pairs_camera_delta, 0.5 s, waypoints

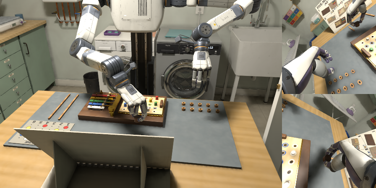R -15 89 968, 2 88 48, 77 29 -56, 20, tips 15 29 124, 24 64 125, 6 65 125, -10 43 56, -22 42 51. L 242 -48 1051, 2 88 48, 14 -48 87, 24, tips 15 -28 124, 24 -67 126, 6 -66 126, -10 -40 66, -21 -39 60. Base. Camera 1490, -2 -88 -48

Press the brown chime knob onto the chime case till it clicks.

R: position x=-34 y=-61 z=+29 rotation rx=+0.1 ry=+0.0 rz=+0.0 grip=-14 thumb thumb_x=+3 thumb_y=+29 thumb_z=-12 index index_x=-2 index_y=-16 index_z=-5 middle middle_x=+0 middle_y=-15 middle_z=-6 ring ring_x=+0 ring_y=-1 ring_z=+0 little little_x=+1 little_y=+0 little_z=+0 | L: position x=+0 y=+0 z=+0 thumb thumb_x=+0 thumb_y=+0 thumb_z=+0 index index_x=+0 index_y=+0 index_z=+0 middle middle_x=+0 middle_y=-1 middle_z=+0 ring ring_x=+0 ring_y=+0 ring_z=-1 little little_x=+0 little_y=+0 little_z=-1 | base forward=+0 left=+0 turn_left=+0.0
